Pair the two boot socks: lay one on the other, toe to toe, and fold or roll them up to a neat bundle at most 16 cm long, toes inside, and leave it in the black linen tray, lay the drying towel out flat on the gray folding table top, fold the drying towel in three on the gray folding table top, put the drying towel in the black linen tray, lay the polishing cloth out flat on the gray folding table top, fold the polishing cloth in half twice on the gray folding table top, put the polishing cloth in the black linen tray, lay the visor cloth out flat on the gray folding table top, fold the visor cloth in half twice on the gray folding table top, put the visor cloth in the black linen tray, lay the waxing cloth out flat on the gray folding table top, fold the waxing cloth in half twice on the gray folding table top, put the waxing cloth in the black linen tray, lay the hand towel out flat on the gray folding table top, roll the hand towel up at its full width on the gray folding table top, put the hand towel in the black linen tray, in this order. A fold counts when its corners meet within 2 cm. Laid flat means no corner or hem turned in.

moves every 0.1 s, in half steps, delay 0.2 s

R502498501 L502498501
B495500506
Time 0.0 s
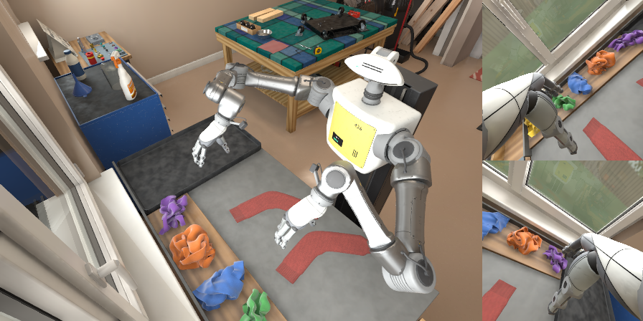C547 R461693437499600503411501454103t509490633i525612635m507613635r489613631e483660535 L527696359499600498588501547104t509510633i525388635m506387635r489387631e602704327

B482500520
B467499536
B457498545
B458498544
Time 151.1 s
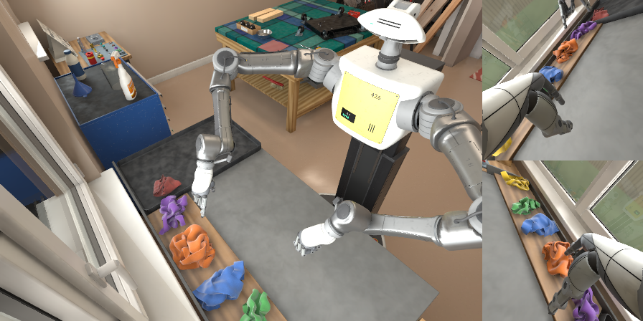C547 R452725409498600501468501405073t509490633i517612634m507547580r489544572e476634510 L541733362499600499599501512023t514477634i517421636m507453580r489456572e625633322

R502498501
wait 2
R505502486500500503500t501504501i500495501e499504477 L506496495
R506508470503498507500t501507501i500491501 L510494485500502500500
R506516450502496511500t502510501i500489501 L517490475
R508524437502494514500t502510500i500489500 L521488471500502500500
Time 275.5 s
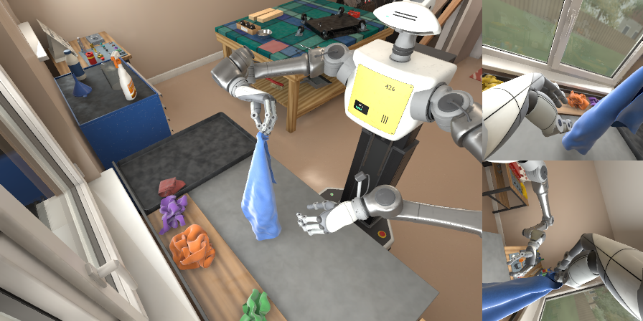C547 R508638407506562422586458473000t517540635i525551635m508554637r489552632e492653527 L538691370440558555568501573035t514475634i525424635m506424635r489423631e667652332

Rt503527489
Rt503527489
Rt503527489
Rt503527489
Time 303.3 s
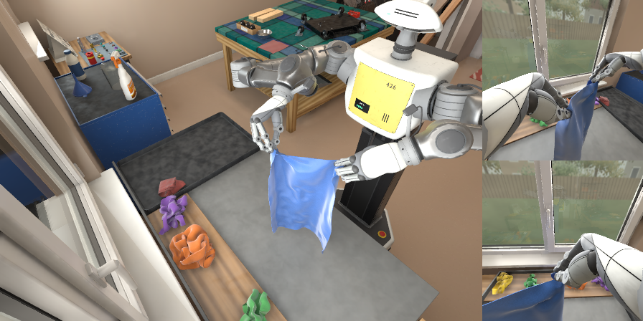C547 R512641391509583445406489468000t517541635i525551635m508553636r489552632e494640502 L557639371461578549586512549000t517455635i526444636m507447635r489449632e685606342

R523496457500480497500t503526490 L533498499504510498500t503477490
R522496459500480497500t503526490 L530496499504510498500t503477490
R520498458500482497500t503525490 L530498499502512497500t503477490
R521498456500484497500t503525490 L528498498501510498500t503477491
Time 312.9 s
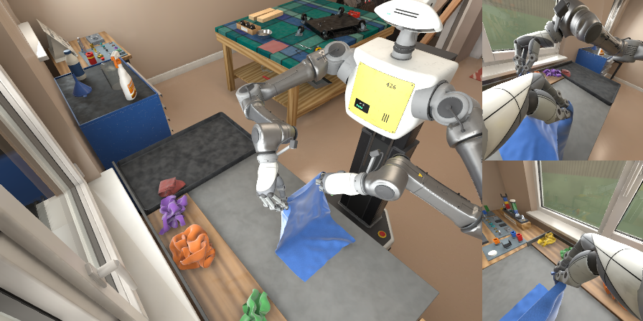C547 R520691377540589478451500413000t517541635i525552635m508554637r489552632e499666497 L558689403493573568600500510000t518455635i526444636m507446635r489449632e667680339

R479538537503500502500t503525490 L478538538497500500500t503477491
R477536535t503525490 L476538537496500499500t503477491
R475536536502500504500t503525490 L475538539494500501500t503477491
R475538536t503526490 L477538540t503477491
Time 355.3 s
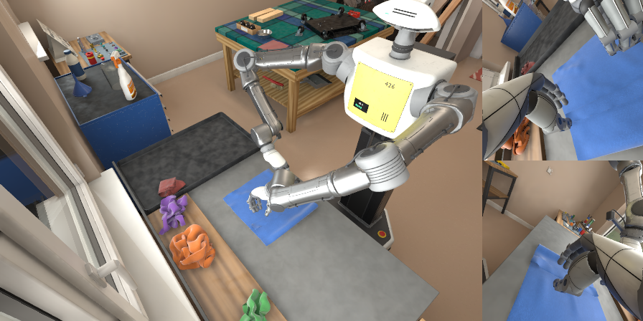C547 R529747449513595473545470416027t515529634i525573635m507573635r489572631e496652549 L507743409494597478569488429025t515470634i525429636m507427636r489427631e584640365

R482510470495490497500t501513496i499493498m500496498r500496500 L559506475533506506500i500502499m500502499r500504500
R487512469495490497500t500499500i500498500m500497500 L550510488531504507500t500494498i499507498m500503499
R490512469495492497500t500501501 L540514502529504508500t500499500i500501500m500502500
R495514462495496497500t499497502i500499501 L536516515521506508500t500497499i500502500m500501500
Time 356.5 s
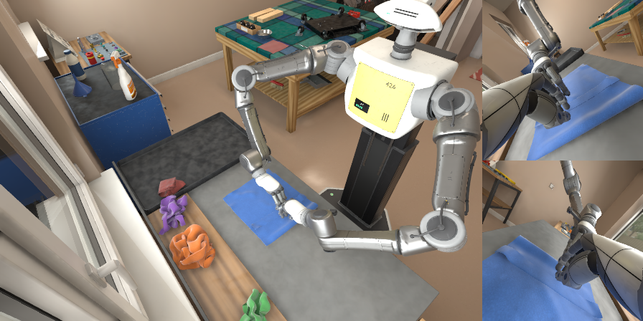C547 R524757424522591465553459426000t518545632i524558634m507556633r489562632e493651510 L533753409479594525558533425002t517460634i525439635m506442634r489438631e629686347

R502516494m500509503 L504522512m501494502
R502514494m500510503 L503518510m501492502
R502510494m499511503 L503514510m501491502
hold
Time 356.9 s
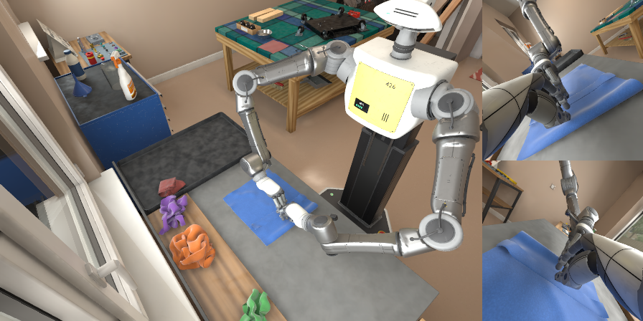C547 R524761424523591464554458427001t517541634i525561635m507556634r489562632e494655508 L533758409478593529557537426002t517460635i525439635m506444634r489438631e631693350

Rm499510503 Lm502491503
Rm499511503 Lm502490503
Lm502490503
Rm499511502 Lm502490503
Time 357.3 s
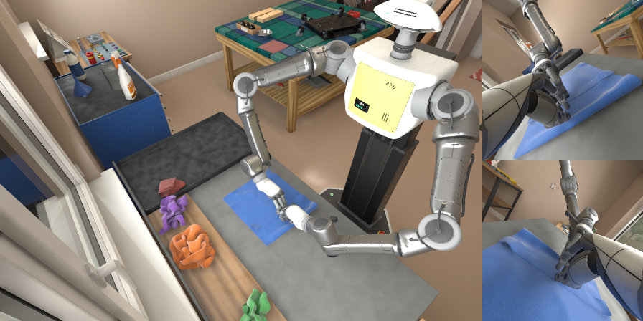C547 R525763424522590464554457427003t517541634i525561635m507559635r489562632e494657508 L533760409477593529557537427003t517459634i525439635m506442635r489438631e632694351

Lm502489502
R502498494 L502502514
Rm499511503
R503500492t500499500 Lm502489503
Lt500501500
R503500492t500498501
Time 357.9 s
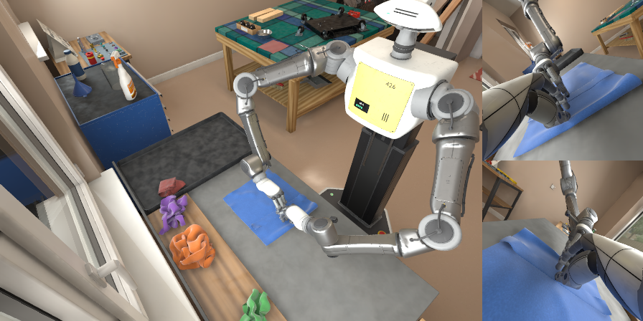C547 R524763424522590463554457427003t517541634i525561635m507561635r489562632e494657509 L533760409477593529557537427003t517459634i525439635m506440635r489438631e632694351

Rm498510502 Lt500502500
Rt499497501
hold
Rt499496501 L503502517
Rm499509502 Lt500502501
Rt499495501
L504500515496506499500
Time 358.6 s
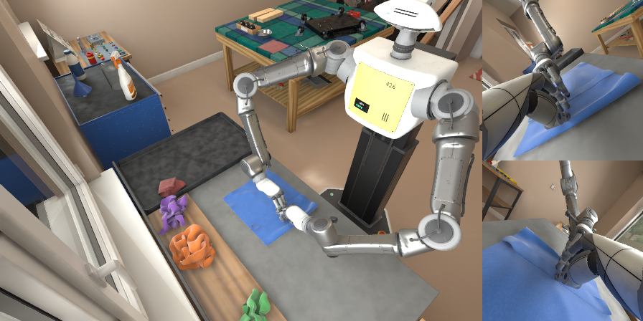C547 R524764424522590463554457428003t517542634i525561635m506561636r489562632e494657509 L533761409477593529557537427004t517459634i525439635m507439636r489438631e632694351

hold
Rt499494501
Lm501490501
hold
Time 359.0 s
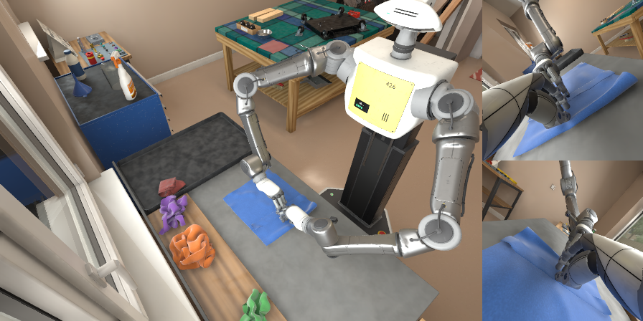C547 R524764424522590463554457428003t517541634i525561635m506561636r489562632e494657509 L533761409477593530557538427004t517460634i525439635m506439635r489438631e632695351

Rt499494502m500509502
hold
R502500494 Lt500502500m502489503
R501500496
R498500499t499493502 Lt500502500
R496500502 L501500516
R495502504m499508501 Lm502492502
R495502504m499507501
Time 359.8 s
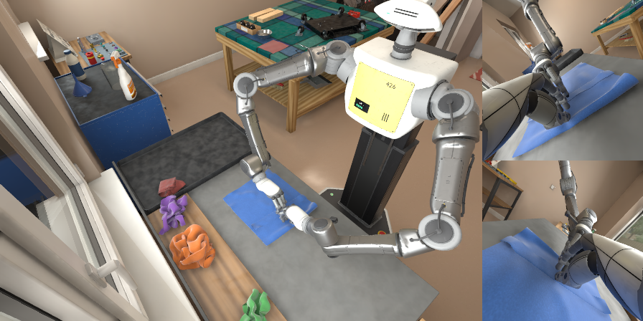C547 R524763425523590463553457427003t517542634i525561635m507562636r489562632e494657509 L534761409477593530557538427005t517460634i525439635m506437635r489438631e632695351

R494500505t498491502m499505501 Lm502494502
R494500505e500502500 Lm502495501
R493502507m499503501 Lm501497501
R494502508t499492501m499501500e499508504 Lt499503501
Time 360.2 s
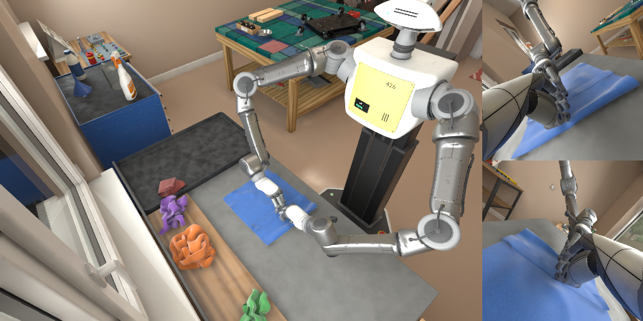C547 R523764426523590463554457427004t517542634i525561635m507565636r489562632e494657510 L534761410478593530557537426006t517460634i525439635m507436636r489438631e631695351

R496502509503500500500m500499500 Lm500500499
R497502508m500498500 Lm500502499
R498502506t499493501m501496499 Lm499505499
Rm501495499 Lm498505499
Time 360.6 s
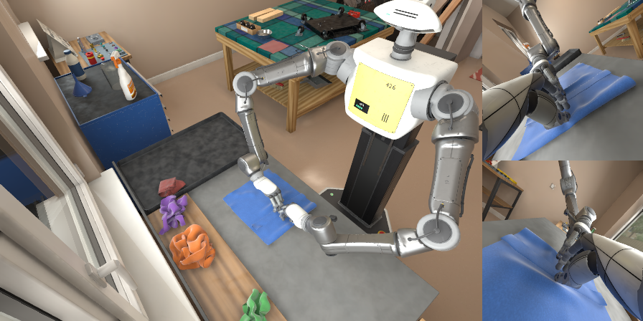C547 R521763427523590464553457427008t517539635i525561635m506567636r489562632e494658512 L534761411478593529556536425007t517460634i525439635m508433637r489438631e630694351

Rt499494501 Lt499503501
hold
Lm500501500
hold
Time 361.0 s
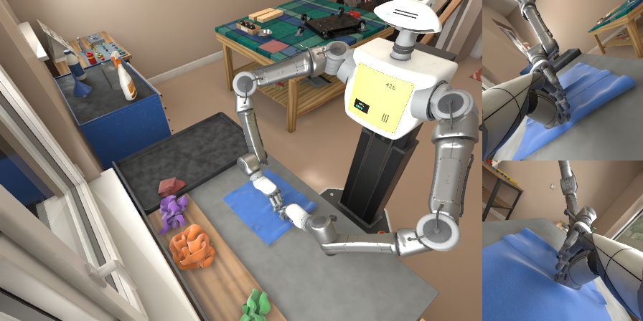C547 R521764427523591464553458427005t517539634i525561635m507561636r489562632e494657512 L534761411478593528556536425005t517460634i525439635m506438636r489438631e630694351

hold
R501492506t498490501i500504500m500504500r500504500 L502494501
R499482509t498485501i500507500m500508500r500507500 L502488501
R496468512t497483500i500510500m500511500r500510500 L502482501
R491460516t499490499i500511500m500511500r500510500 L503480502t500499500
R488460521503502502500t500498499r500508500 L503484502493500495500
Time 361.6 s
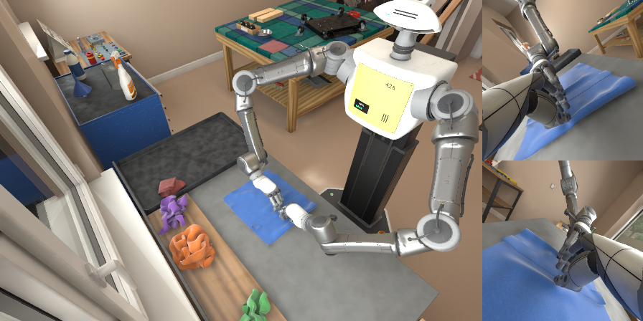C547 R521762428523591465553458427017t515531635i525564635m507564635r489565631e493656513 L534760411478593528556536425006t516462635i525439635m506439635r489438631e630693350

R483466525505502503500t501503500 L500490503487502491500t500498499
R476470527507502505500 L497494505482502487500
R470472533509502504500t500502500e498466523 L497498508479502485500
R464472538510504507500 L496496509477502484500
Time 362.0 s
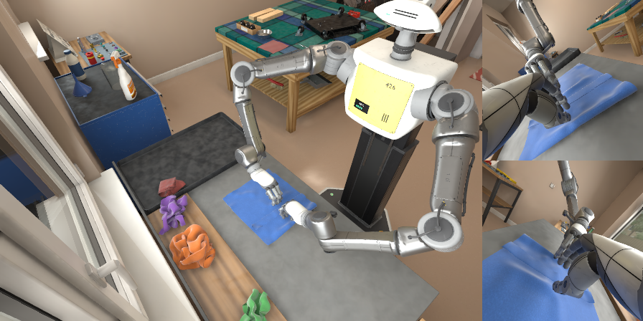C547 R518754432521592466553460425035t514524634i525575635m507575635r489576632e492648517 L534757411481595524556530423005t517461635i525439635m506439635r489438631e627687348

R460474540510504507500e500470532 L496494509477502484500
R454476541511504505500e501474530 L496494509477502484500
R446478545511504505500e503480531 L496496509477502484500
R438480549510504507500e503484534 L496496512477502484500
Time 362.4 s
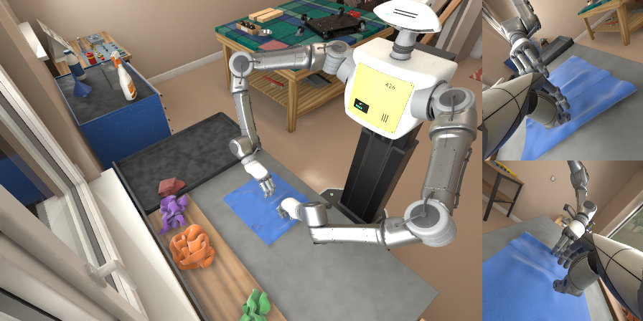C547 R510749439516595472553468421033t514526634i525575635m507575635r489576632e492641525 L533757412493599509558512419005t517460634i525439635m506439635r489438631e613672348

R432480552508504506500e504488532 L498498510477500484500
R428482557508502506500e504494532 L495496511476500486500
R430486558511502505500e506502533 L498500510477502484500
R438486549509504504500e504502525 L496494509482502487500
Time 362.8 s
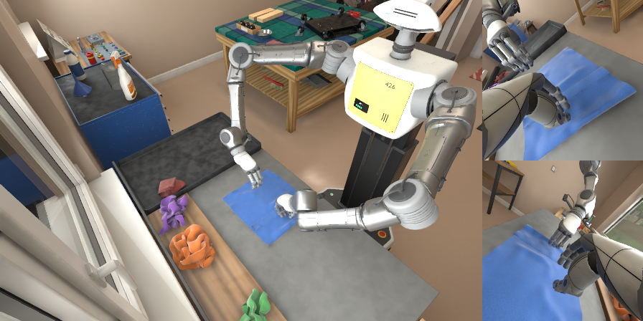C547 R496745450511597478551476418033t514526634i525575635m507575635r489576632e492636533 L532757414504600493557492419005t517460634i525439635m506439635r489438631e597657354

R454494538508502503500e503510517 L501500508487502491500
R475494519
R495500507502500501500 L503500500497500498500
hold
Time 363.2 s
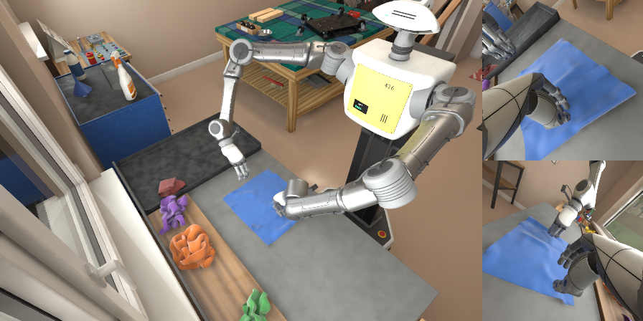C547 R482743461507598484551482416033t514526634i525575635m507575635r489576632e493636540 L531757415514597480555476420005t517460634i525439635m506439635r489438631e586648363

hold
L503498502
hold
L503498502
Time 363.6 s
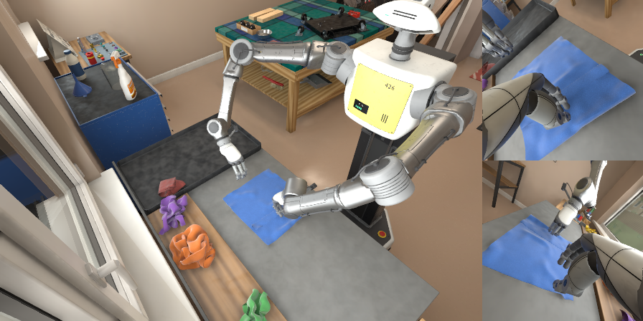C547 R481743461507599484551483415033t514526634i525575635m507575635r489576632e494637541 L531757415515596478555474421005t517460634i525439635m506439635r489438631e585647364

L503498502
hold
hold
L502504501
L503510502
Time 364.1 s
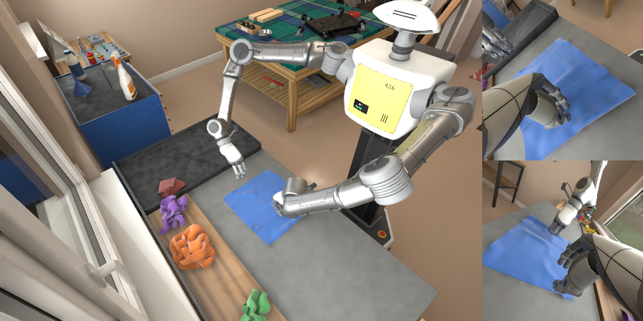C547 R481743461507599484551483415033t514526634i525575635m507575635r489576632e494637541 L531757416515596478555474421005t517460634i525439635m506439635r489438631e584647364

L503514502
L502514501
hold
hold
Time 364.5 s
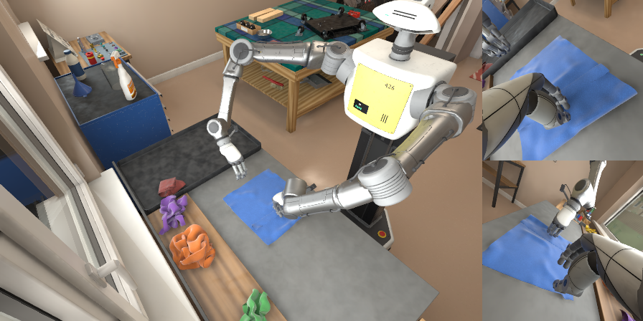C547 R481743461507599484551483415033t514526634i525575635m507575635r489576632e494637541 L531760416515596478555474420005t517460634i525439635m506439635r489438631e584649365

hold
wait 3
L501498498
hold
hold
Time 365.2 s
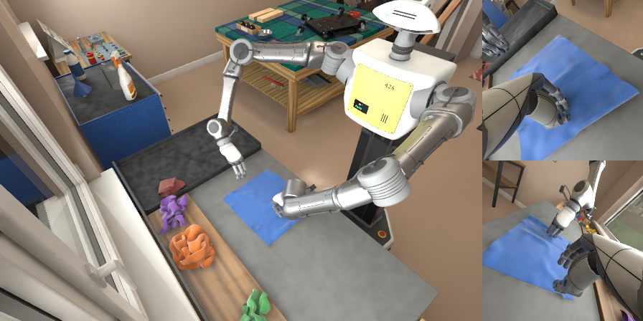C547 R481743461507599484551483415033t514526634i525575635m507575635r489576632e494637541 L531760416515596478555474421005t517460634i525439635m506439635r489438631e584650365

hold
L502498501
L498498506
L495498511
L495498514
L494498515
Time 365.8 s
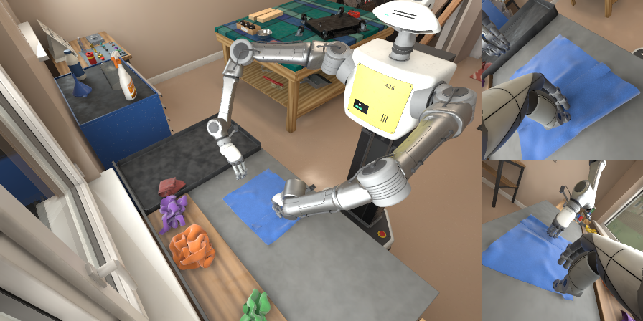C547 R481743461507599484551483415033t514526634i525575635m507575635r489576632e494637541 L530760416515596478555474421005t517460634i525439635m506439635r489438631e584650365

L492498514
L491498513
L492498514
L493498517
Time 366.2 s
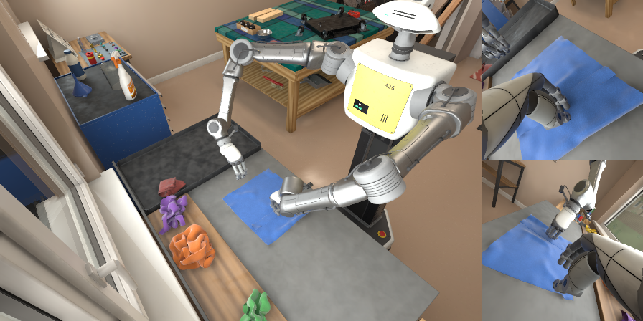C547 R481743461507599484551483415033t514526634i525575635m507575635r489576632e494637541 L528760419515596478555474421005t517460634i525439635m506439635r489438631e582651368

L493498517
L492498514
L494498513
L495498511
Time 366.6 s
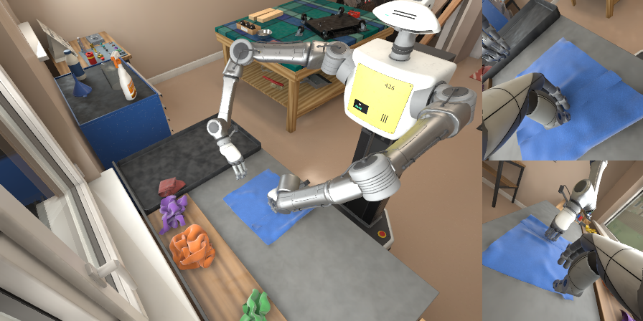C547 R481743461507599484551483415033t514526634i525575635m507575635r489576632e494637541 L526760423515596478555474421005t517460634i525439635m506439635r489438631e580651371

L497498508
hold
hold
hold
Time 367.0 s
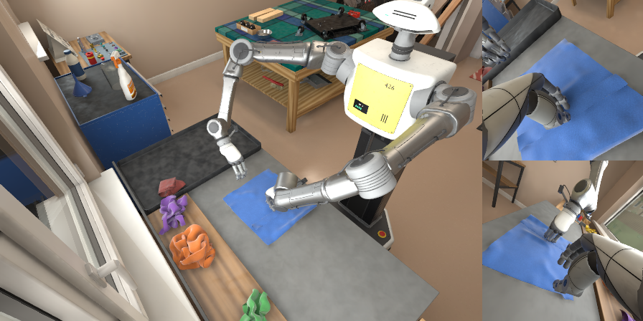C547 R481743461507599484551483415033t514526634i525575635m507575635r489576632e494637541 L524760425515596478555474421005t517460634i525439635m506439635r489438631e578652373

R503498482t501504500i500497500m500497500r500496500 L506488499500500503500t499504500i500496500m500496500r500496500
R502498462502498501500t501508498i500496499m500497499 L508480499502500504500t499507500i500492500m500492500r500493500
R503500441505498503500t500501500i500499500m500499500r500499500 L512472496505500503500t498510500i500490500m500490500r500490500
R503500426507498505500t500504499i500498499m500499499r500499500 L516468494506500502500i500492500m500492500r500492500
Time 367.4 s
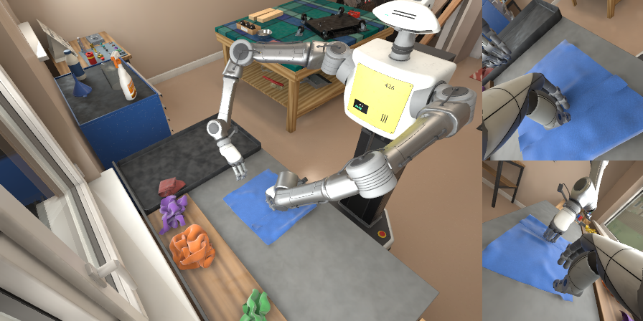C547 R481743459507599484551483416030t515527634i525574635m507574635r489574632e493637540 L524759425514597478555475420008t516462634i525437635m506437635r489436631e578651372

R506500419507498505500t501511497i500494498m500496499 L520464497505500503500
R508498420505498503500t500499500i500501500m499500500 L521466498505500503500
R511502425504498505500t500505499i500498500m500498500 L523470499507500505500
R516504428505496506500t499493502i500503502m500502501 L524476500507500505500
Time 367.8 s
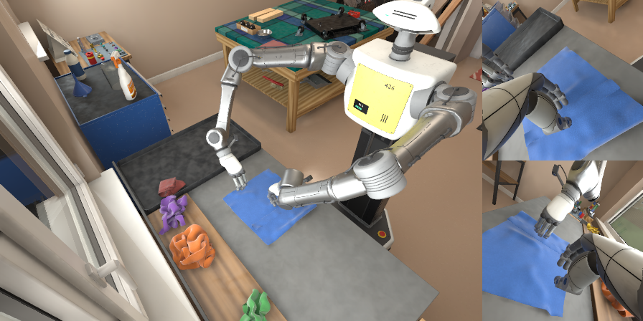C547 R481744444505599489553488416017t516536632i525569634m507571634r489573632e492638527 L527752424511598482556479420026t515470634i525428635m506428635r489427631e581646368

R521502429507496505500 L527480500505500503500
R527500431505498503500 L530486499506500502500
R534502434504498505500 L531492497508500503500
R540506433504498505500 L534496497507500505500
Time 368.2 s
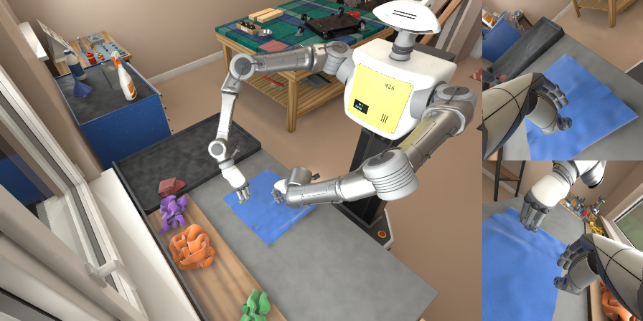C547 R484745429502600493555493417025t515531634i525572636m507572635r489572632e492639511 L532748424508599486556484419027t515471634i525428635m506428635r489427631e585641363

R546508427505500503500t500499500 L541500497507500505500
R554508423e519508421 L550502499507500505500
R556508420502500504500 L556504500508500503500
R555512422502500504500 L558504504507500505500
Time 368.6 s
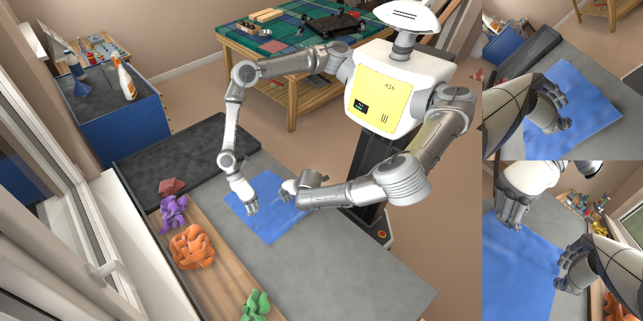C547 R493746414500600497556497417026t515530634i525572636m507572635r489572632e495639498 L539748424505599491557490418027t515471634i525428635m506428635r489427631e590640359

R555520426502500504500 L561510507505500503500
R550520430502500504500 L556508508505500503500
R544520441503500502500 L550510509507500505500
R535520451503500502500 L544510507508500503500
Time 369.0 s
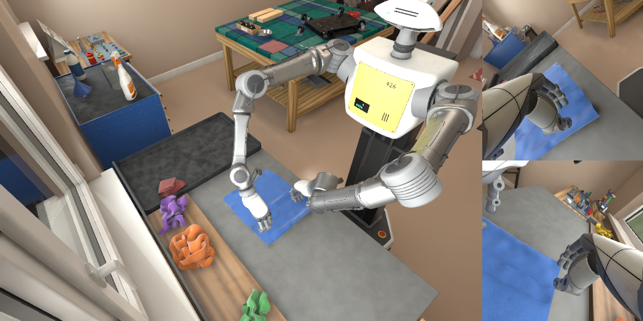C547 R504750398498600499556500417027t515529634i525572636m507572635r489572632e500641482 L551749424501600495557495418027t515471634i525428635m506428635r489427631e593637356

R523520467502500504500 L531512505505500503500
R514520483 L517514504503500502500
R505522496 L505518506
R502526501 L501522506
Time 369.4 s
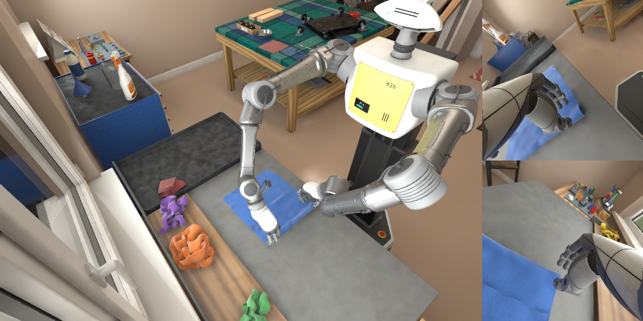C547 R510755388496600502556504417027t515529634i525572636m507572635r489572632e507645471 L558752425498600500557501418027t515471634i525428635m506428635r489427631e594637355

R500526500 L502528504
R503526500 L504530505
R502522501 L505526503
R502516504 L505518503
